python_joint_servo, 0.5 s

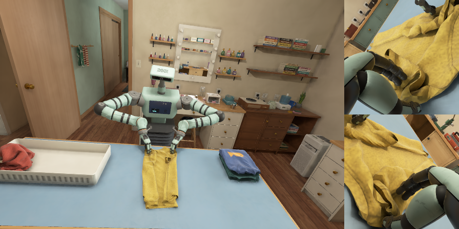R joints 87 60 -84 130 53 -75 104, 483 -75 827, 12 6 -99, 90 41 14, 39, tips 12 14 105, 18 65 105, 4 66 105. L joints 80 69 -78 133 52 -66 90, 474 109 827, 12 -7 -99, -86 49 -13, 39, tips 12 -14 105, 18 -66 106, 4 -65 105. Torso joints 156. Base. Camera 1373 -48 1514, -91 12 -41, 8 99 11
right.servo_j([1.524, 1.053, -1.469, 2.274, 0.919, -1.310, 1.809])
right.gripper.move(0.039)
right.move_thumb(0.012, 0.014, 0.105)
right.move_index(0.018, 0.065, 0.105)
right.move_middle(0.004, 0.066, 0.105)
left.servo_j([1.401, 1.199, -1.370, 2.327, 0.903, -1.160, 1.567])
left.gripper.move(0.039)
left.move_thumb(0.012, -0.014, 0.105)
left.move_index(0.018, -0.066, 0.106)
left.move_middle(0.004, -0.065, 0.105)
torso.move(0.156)
base.move(0.000, 0.000, 0.000)

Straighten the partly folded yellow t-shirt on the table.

right.servo_j([1.684, 1.106, -1.452, 2.316, 1.171, -1.345, 1.775])
right.move_thumb(0.013, 0.014, 0.105)
left.servo_j([1.572, 1.252, -1.364, 2.374, 1.164, -1.235, 1.580])
left.gripper.move(0.040)
left.move_thumb(0.012, -0.013, 0.105)
torso.move(0.155)
